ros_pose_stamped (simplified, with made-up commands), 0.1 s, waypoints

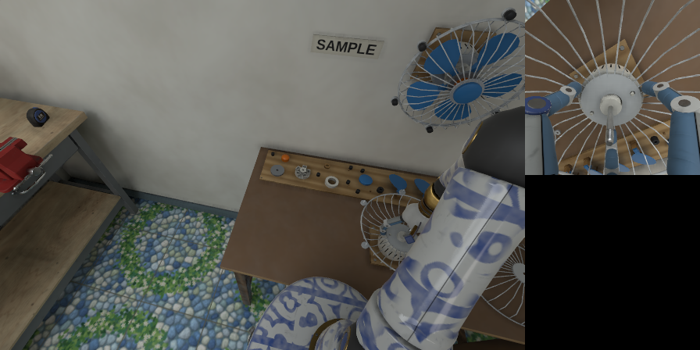R 419 -180 859, 0 0 -100, 87 49 0, 97, tips 0 -58 147, 49 27 147, -49 26 147. Base. Camera 14 168 1548, 61 14 -78, 23 -97 0
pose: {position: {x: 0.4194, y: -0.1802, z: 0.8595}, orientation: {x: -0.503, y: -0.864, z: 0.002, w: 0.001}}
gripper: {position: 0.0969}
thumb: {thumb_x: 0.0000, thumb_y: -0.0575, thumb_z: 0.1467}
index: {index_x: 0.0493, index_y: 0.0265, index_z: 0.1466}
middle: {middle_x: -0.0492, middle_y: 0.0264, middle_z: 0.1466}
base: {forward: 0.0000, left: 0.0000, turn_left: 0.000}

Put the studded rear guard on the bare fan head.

pose: {position: {x: 0.4195, y: -0.1803, z: 0.8589}, orientation: {x: -0.499, y: -0.867, z: -0.001, w: -0.003}}
gripper: {position: 0.1001}
thumb: {thumb_x: 0.0000, thumb_y: -0.0660, thumb_z: 0.1472}
index: {index_x: 0.0548, index_y: 0.0321, index_z: 0.1476}
middle: {middle_x: -0.0553, middle_y: 0.0320, middle_z: 0.1476}
base: {forward: 0.0003, left: 0.0001, turn_left: 0.001}
